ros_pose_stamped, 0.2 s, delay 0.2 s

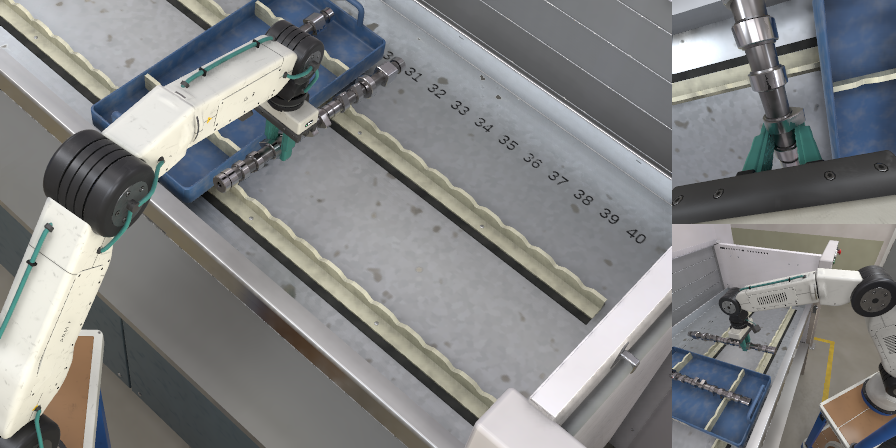R 640 493 136, -4 -5 -100, -71 71 0, 24. Camera 563 -724 1632, 9 57 -81, 100 -4 9
pose: {position: {x: 0.6405, y: 0.4928, z: 0.1361}, orientation: {x: 0.382, y: -0.923, z: 0.013, w: 0.029}}
gripper: {position: 0.0238}

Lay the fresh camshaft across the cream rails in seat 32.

pose: {position: {x: 0.6632, y: 0.4561, z: 0.1223}, orientation: {x: 0.380, y: -0.925, z: 0.004, w: 0.002}}
gripper: {position: 0.0000}
